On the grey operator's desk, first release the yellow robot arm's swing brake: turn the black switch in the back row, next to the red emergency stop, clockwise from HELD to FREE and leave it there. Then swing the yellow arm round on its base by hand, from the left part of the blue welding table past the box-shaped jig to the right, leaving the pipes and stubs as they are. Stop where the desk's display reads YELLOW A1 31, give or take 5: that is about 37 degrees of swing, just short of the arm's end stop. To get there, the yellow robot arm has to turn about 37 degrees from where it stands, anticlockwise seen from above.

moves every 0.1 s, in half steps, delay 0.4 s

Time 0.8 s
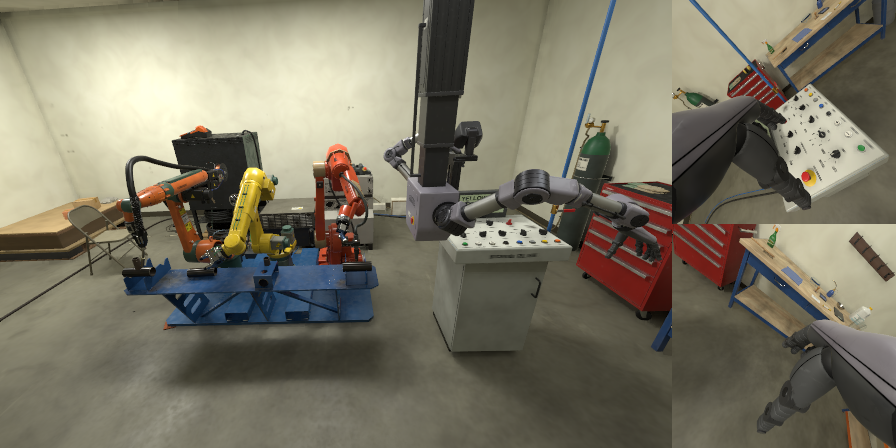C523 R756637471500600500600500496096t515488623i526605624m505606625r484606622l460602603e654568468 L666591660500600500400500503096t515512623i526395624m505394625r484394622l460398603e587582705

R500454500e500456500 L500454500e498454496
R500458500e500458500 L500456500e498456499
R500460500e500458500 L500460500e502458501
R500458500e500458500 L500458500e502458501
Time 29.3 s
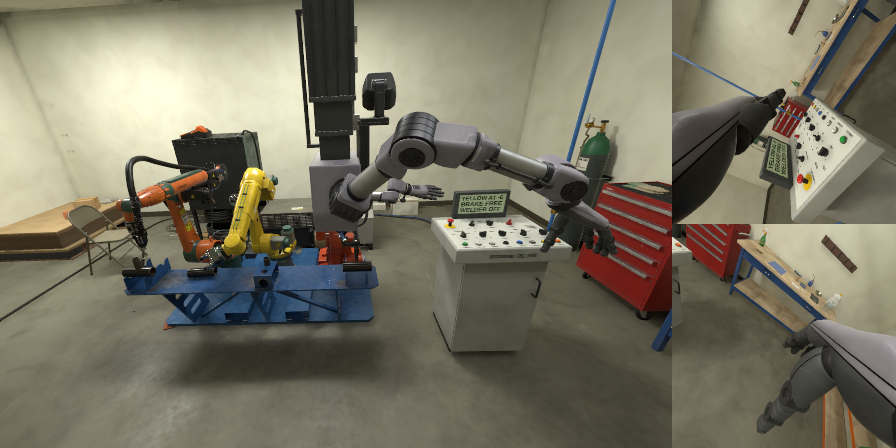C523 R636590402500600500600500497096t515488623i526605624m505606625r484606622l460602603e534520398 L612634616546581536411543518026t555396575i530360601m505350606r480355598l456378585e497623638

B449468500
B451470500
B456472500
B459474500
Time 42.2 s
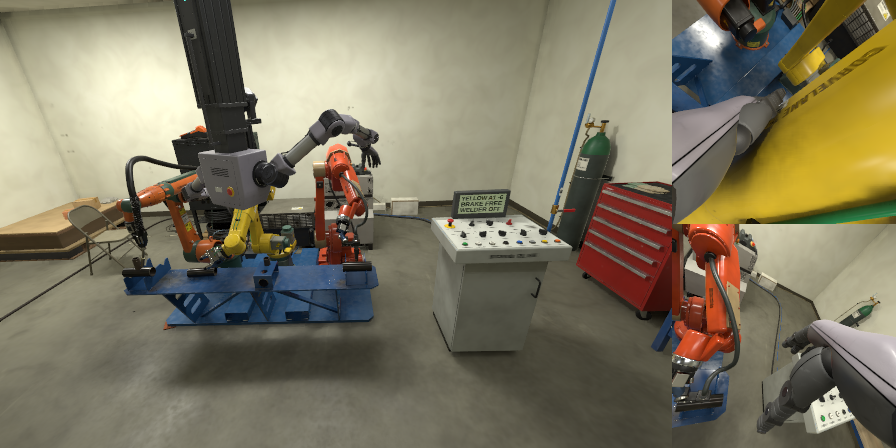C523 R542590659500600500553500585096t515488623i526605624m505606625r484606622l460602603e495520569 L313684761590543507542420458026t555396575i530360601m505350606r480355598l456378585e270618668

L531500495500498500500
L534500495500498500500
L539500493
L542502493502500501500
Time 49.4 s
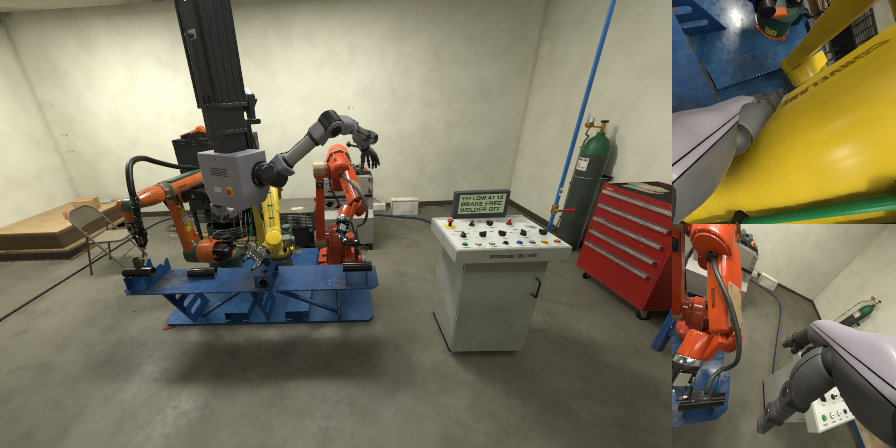C523 R541591659500600500553500585096t515488623i526605624m505606625r484606622l460602603e495520569 L365684764580542543554419478028t555396574i530357597m505350606r480355598l456378585e316652659

L566496519499498502500
L566496519
L566496519498500503500
L565496521498498503500
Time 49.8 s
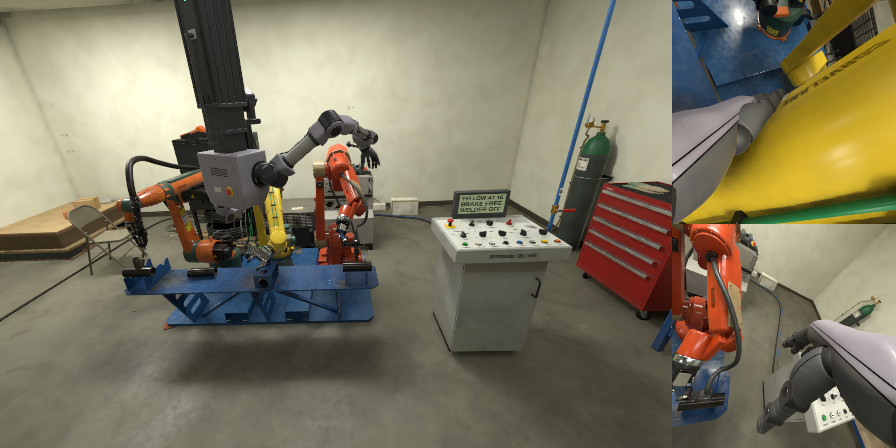C523 R541591659500600500553500585096t515488623i526605624m505606625r484606622l460602603e495520569 L370684765578542546555419480028t555396574i530357597m505350606r480355598l456378585e323653660

L565496521499498502500
L564496522501498503500
L564496522
L564498522498500503500
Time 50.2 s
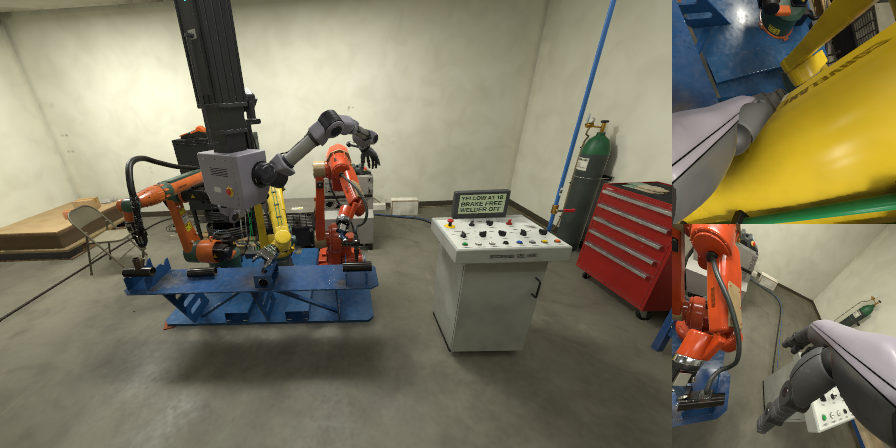C523 R541591659500600500553500585096t515488623i526605624m505606625r484606622l460602603e495520569 L375684766576542549556419483028t555396574i530357597m505350606r480355598l456378585e329653660

L565498523498498503500t502501501
L565498523499498502500
L567498525499500502500
L567500525499498502500
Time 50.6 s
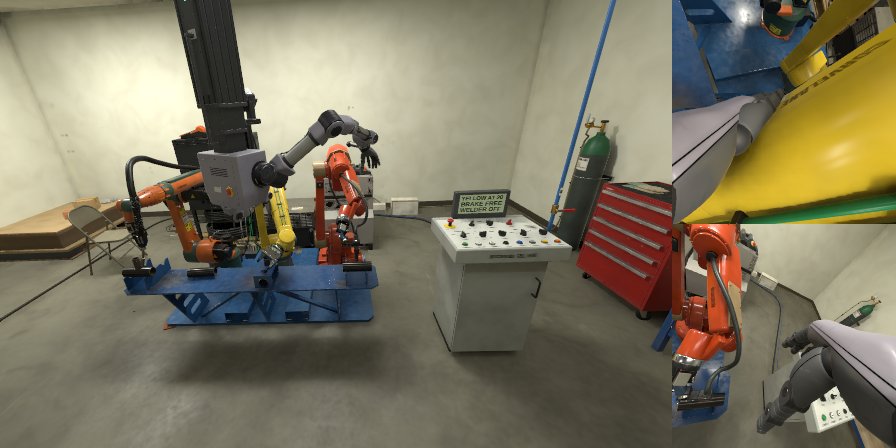C523 R541591659500600500553500585096t515488623i526605624m505606625r484606622l460602603e495520569 L379684768575542551556419484028t555396574i530357597m505350606r480355598l456378585e334653661

L567500525497498501500t501501501
L565500523496498502500l500501501
L564498522
L563498524497500501500l500500501
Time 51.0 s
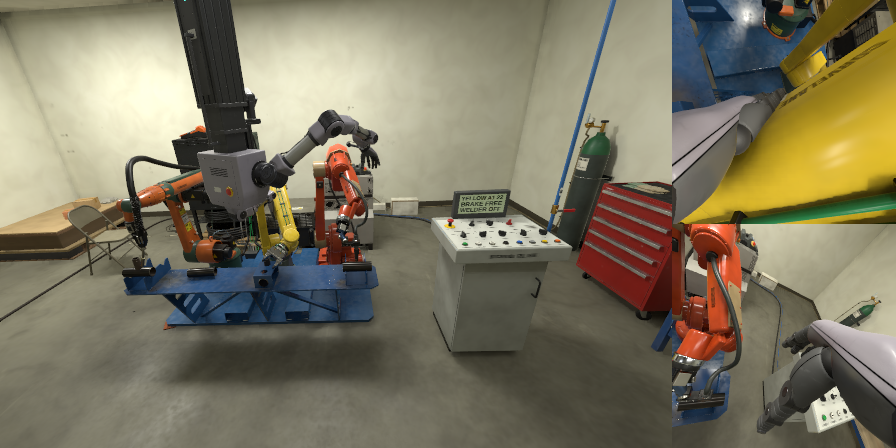C523 R541591659500600500553500585096t515488623i526605624m505606625r484606622l460602603e495520569 L384684770572542555557419486028t556396574i530357597m505350606r480355598l456378585e342652662

L562498526497498501500t500500501l500499500
L562500526499498502500
L562500526497498501500
L561500523497500501500t497500501
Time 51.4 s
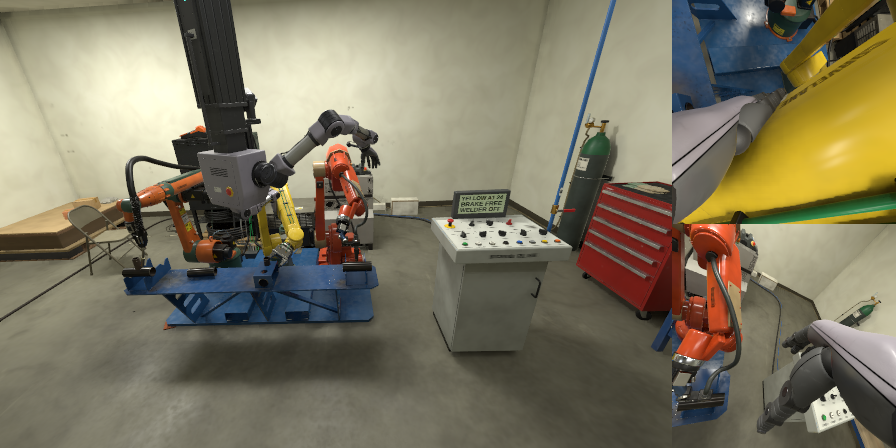C523 R541591659500600500553500585096t515488623i526605624m505606625r484606622l460602603e495520569 L389684772571542556558419488028t557396574i530357597m505350606r480355598l456379586e346651664

L561500523497500501500t496499501l500500499
L560500525497498501500t495499501m500501500
L558500524t494498500m500497496l500500499
L555498524497500501500t500501500m500496495l500500501
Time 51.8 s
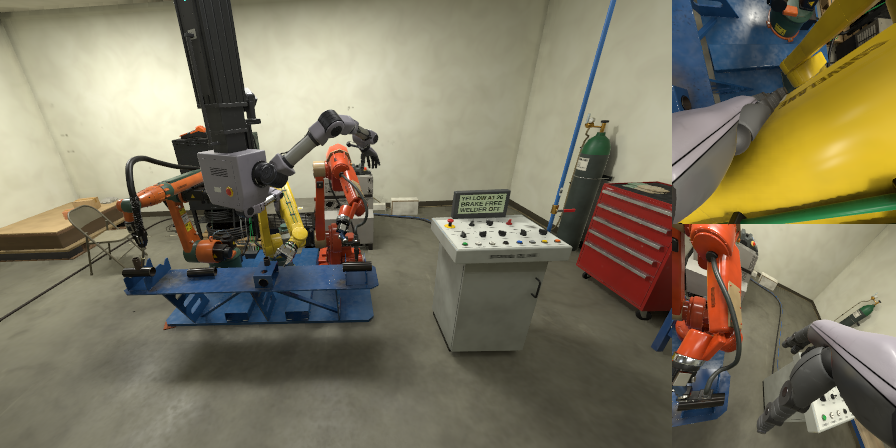C523 R541591659500600500553500585096t515488623i526605624m505606625r484606622l460602603e495520569 L394684774568542560559420490029t558397574i530357597m505350606r480355598l456378585e352648666

L551496524497500501500t503501500l500500501
L548494525t505502501
L545494525499502502500
L542496523499502502500
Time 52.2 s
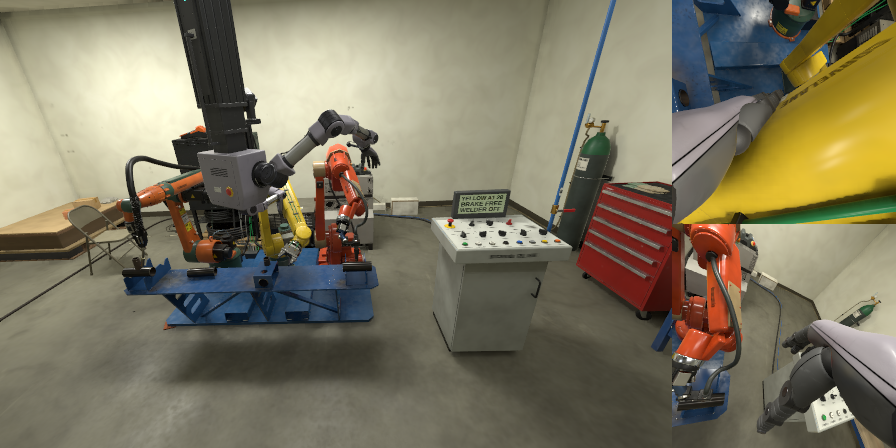C523 R541591659500600500553500585096t515488623i526605624m505606625r484606622l460602603e495520569 L398685776567542561559419492026t551395574i530357597m505351607r480355598l456377585e356646667

L540496522t503502501
L540496522497502501500l501503503
Lt503502501l500500499
L538494523499504502500l501502502
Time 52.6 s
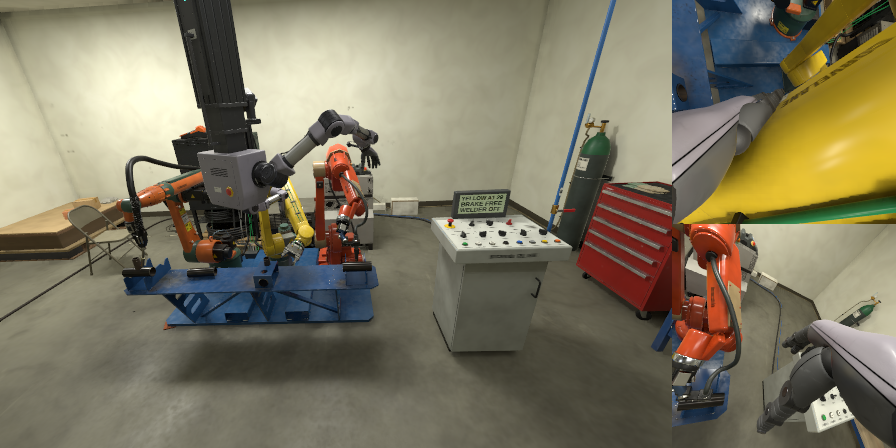C523 R542591659500600500553500585096t515488623i526605624m505606625r484606622l460602603e495520569 L401685777565542563559419493028t554396574i530357597m505350606r480355598l456378586e359644669

L536494522t502501501l500499498
Ll500499497
Lt502501500l500498497
Lt502501500l500498497
